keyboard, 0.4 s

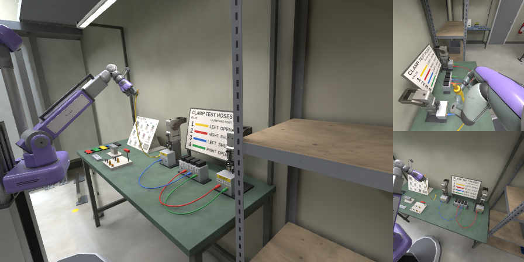R -392 76 1382, 48 81 35, 42 13 -90, 0, tips 17 36 104, 19 60 103, 7 33 70, -8 29 64, -17 31 56. Base. Camera 586, -1 24 97, 100 6 0

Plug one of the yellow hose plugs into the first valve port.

> d13 f66 s60 i1 e9 j6
